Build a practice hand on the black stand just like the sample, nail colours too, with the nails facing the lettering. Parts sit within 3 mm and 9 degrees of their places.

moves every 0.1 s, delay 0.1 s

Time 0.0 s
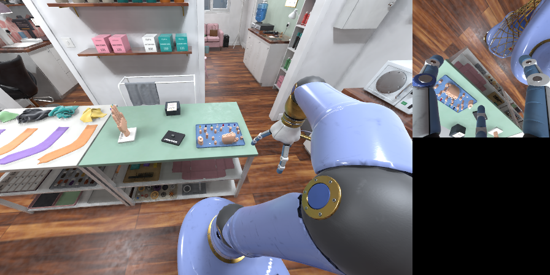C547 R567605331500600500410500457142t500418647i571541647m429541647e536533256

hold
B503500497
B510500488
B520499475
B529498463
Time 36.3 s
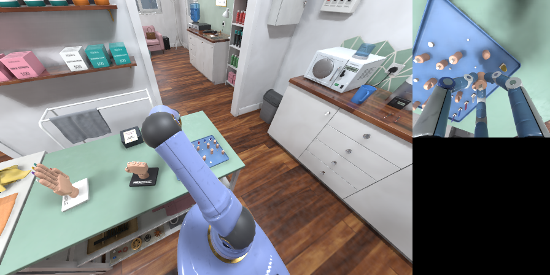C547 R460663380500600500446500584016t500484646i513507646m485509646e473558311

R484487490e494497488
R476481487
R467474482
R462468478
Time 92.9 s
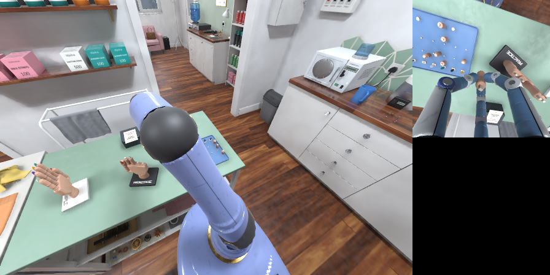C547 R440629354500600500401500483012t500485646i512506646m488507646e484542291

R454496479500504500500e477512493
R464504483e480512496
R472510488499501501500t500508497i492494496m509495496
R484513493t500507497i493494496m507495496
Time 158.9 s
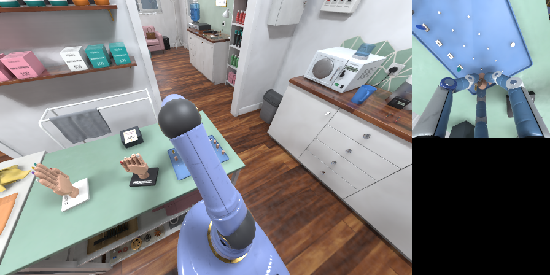C547 R468652377500600501433501425013t500487646i513507646m487508646e485548309

R478478486500534500500e489496480
R478478487500534500500e491497482
R478478486500534500500e492497482
R479479485500534500500
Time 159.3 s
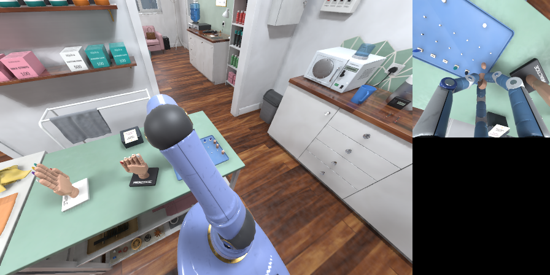C547 R457642370501600501404501472013t500487646i513507646m486508646e481546298

R478479485500534500500
R477479486500535500500
R477479485500535500500
R478479485501534500500
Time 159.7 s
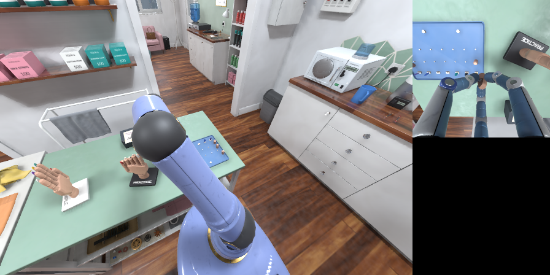C547 R449634365501600501401501514013t500487646i513507646m486508646e479545293

R479480486501534500500e490502484
R479481486500534500500e488504485
R477482486500534501500i490495495m512494494e489505487
R477482486501534501500
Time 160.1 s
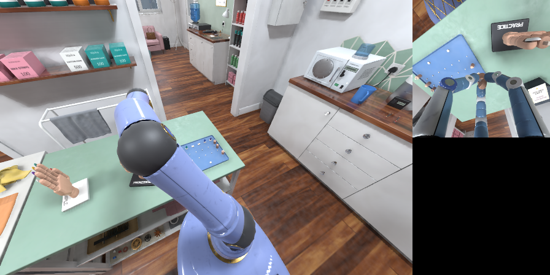C547 R440625359502600502420501560013t500487646i513507646m486508646e475546287

R475481485501535500500
R473482483500534500500
R469484479500530501500
R467486477501524501500
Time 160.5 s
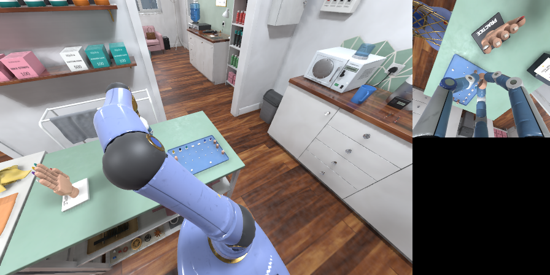C547 R430618352502600502458499591013t500487646i513507646m487508646e471549282

R471494479500515500500
R477504485500507500500e488510493
R487511492e491508495
R495513496500501500500
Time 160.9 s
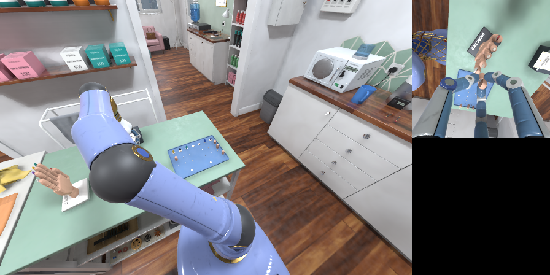C547 R417616343502600502481498598013t500487646i514507646m487508646e465553277

R499510499
R500507500
Ri489496495
hold
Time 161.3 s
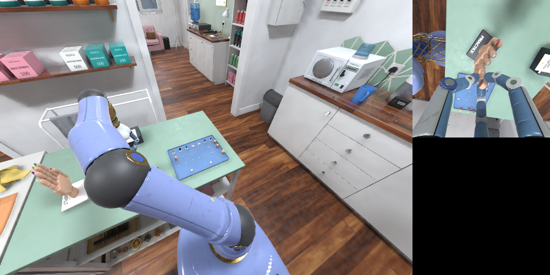C547 R416619343503600502482498598013t500487646i514507646m487508646e464553277

hold
R500501501500501501500
R500503501499502501500
R500504500
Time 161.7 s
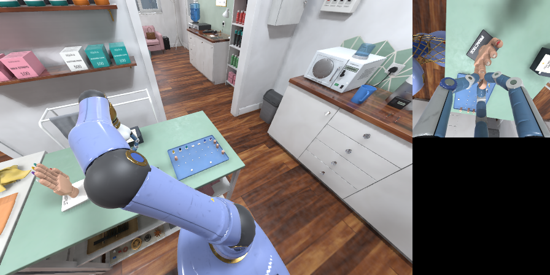C547 R416620343502600502483498598013t500487646i513508646m487508646e464553277

R500504500500501500500
R500504500
R501505501
R501505501
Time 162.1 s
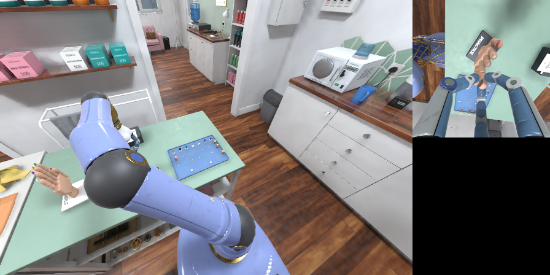C547 R416621343502600502484499599013t500487646i513508646m487508646e464554277

R500504500
R500502500
R500501500
hold
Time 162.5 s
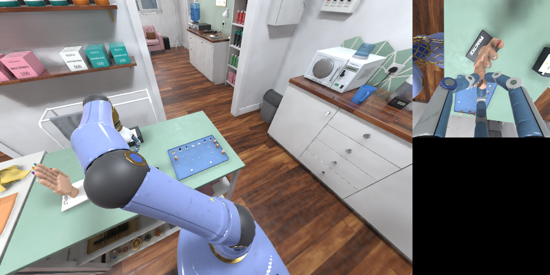C547 R416623343502600501484499599013t500487646i513508646m487508646e464554277

hold
Rt500504498i494498498m506497497
Rt500499500i499500500m501500500
Ri501500500m499500500
Rt500499500i501501500m499501500
Rt500498500i502501500m498501500
Rt500497500i502502500m498501500
Rt500496500i503502500m497502500
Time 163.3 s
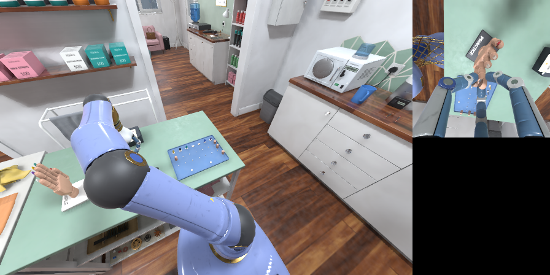C547 R416623343502600502484499599018t500485646i516509647m484509647e464554277

Rt500496500i502501500m498501500
Rt500497500
Rt500498500
R500496500
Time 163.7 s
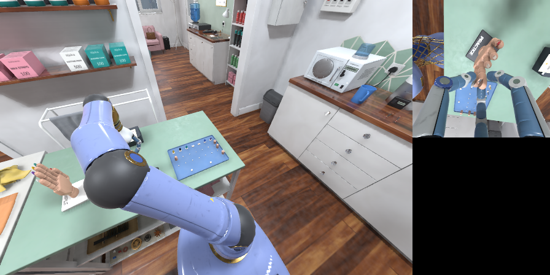C547 R416623343502600502484499599025t500480646i518510647m482510647e464554277

R500490500t500499500
R502483502
R506477504
R514477511500501500500t500501500i499499500m502499500
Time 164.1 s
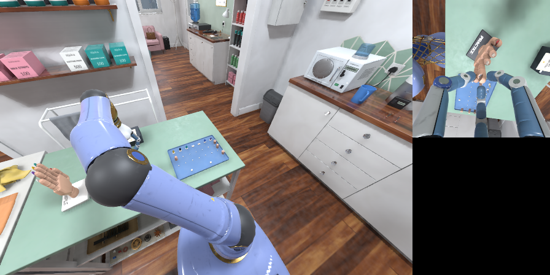C547 R417617344502600502484499599026t500479646i518510647m482510647e465553278

R526483521500504500500t500504499i494497498m506497498
R538492532500510500500t500502500i498499500m502499500e508494512
R547499538500517501500t500501500i498499499m502499499e506496515
R551507541500524501500t500504499i495497498m506497498e504500518
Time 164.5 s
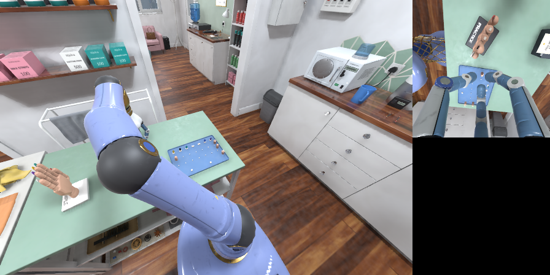C547 R431613356501600501498499600019t500481646i515508646m485509646e469550283

R552513543500530500500t500501501i501501501m499500501e501504521
R551519542500534500500i502501501m498501501e498508524
R550523540501535500500t500498501e497511526
R551527539501535500500e496514528
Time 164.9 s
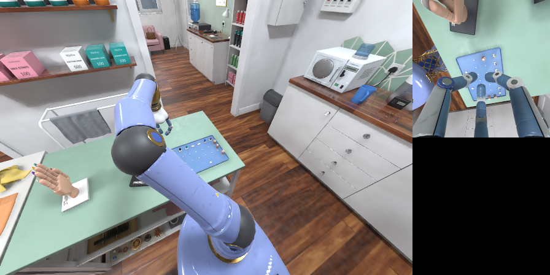C547 R450619371501600500537499593018t500483647i515508646m486508646e469552290

R549529540501535500500e496517533
R549531540501535500500e497520537
R548531538501535500500e500523538
R548531537501535500500e504525540
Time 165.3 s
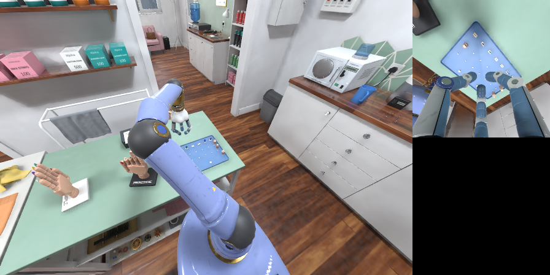C547 R470631387501600500578499563020t500482647i515509646m485509646e468559304

R547532537501535501500e508527541
R547534537501534501500
R547536537501532500500
R544536534501526500500
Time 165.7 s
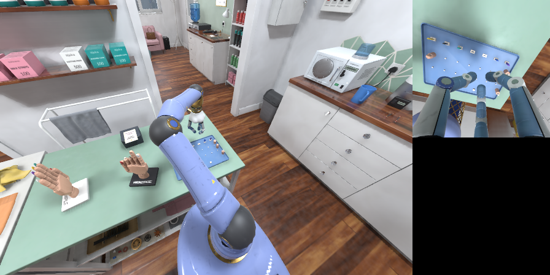C547 R490645403500600500598500518020t500482647i515509646m485509646e471570322

R539534531501518500500
R531531525501511500500
R522528518501505500500e513523520
R512523511
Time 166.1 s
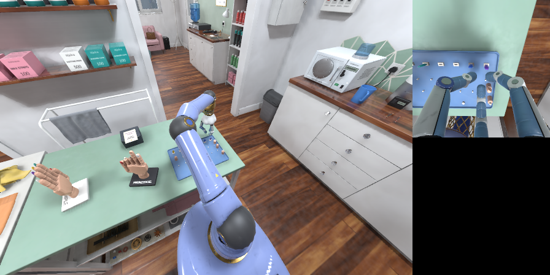C547 R506660415500600499600500493020t500482647i516509646m485509646e481584339

R504517505501500500500
R500510501
R499504500
hold
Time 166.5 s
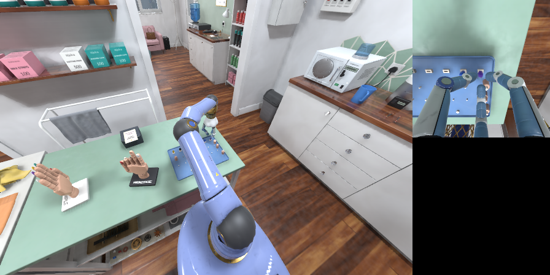C547 R508665417500600500600500492020t500482647i515509646m485509646e482587341

hold
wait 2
R500504500
R500508499
R500513499500500501500
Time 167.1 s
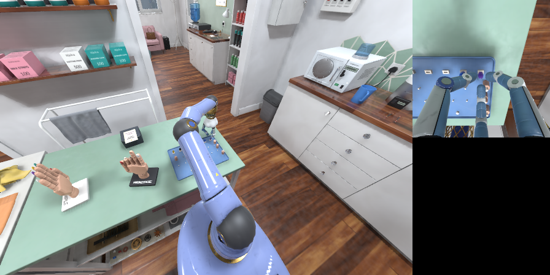C547 R508666417500600500600500493020t500482647i516509646m485509646e482587341

R499515499
R500514501
R500510501
R501505501
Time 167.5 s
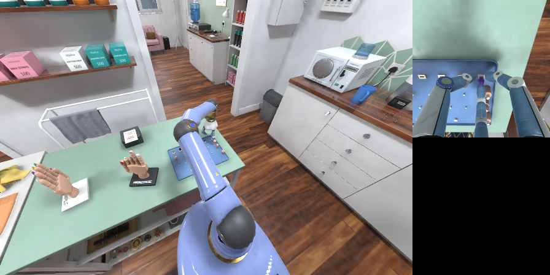C547 R507672417500600500600500493020t500482647i516509646m485509646e482590342

hold
R500500500
Rt500504500i498499500m502499500
Rt500506500i496498500m504498500
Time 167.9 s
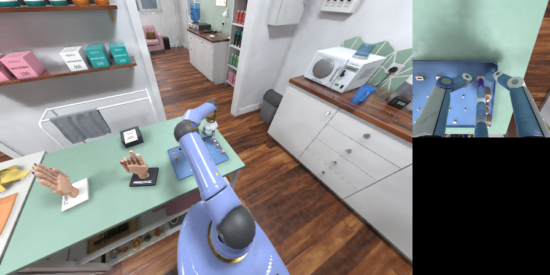C547 R507673417500600500600500493020t500482647i515509646m485509646e482590342

Rt500506500m504498500
Rt500506500i496498500m504497500
Rt500506500i496498500m504497500
Rt500506500i496498500m504497500
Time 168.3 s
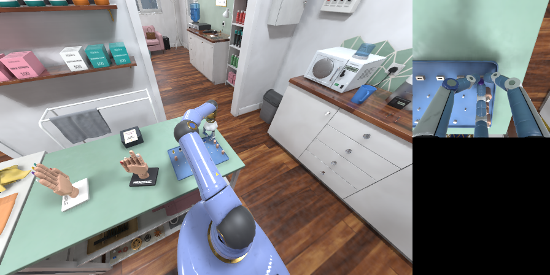C547 R507673417500600500600500493008t500490647i511507647m489506647e482590342

Rt500505500i496497500m501500500
Rt500501499i496497500
Ri495497500
Rt500505498i497498498m504497498
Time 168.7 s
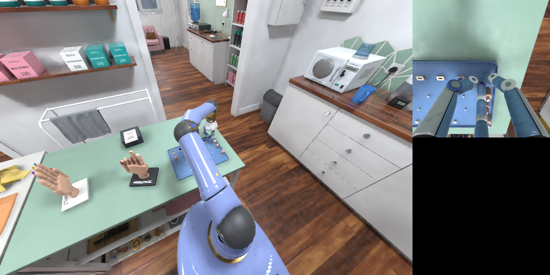C547 R507673417500600500600500493003t500492647i508504647m490507647e482590342

R500499500t500507498i496498497m506496497
R500495500
R501489500
R500482499
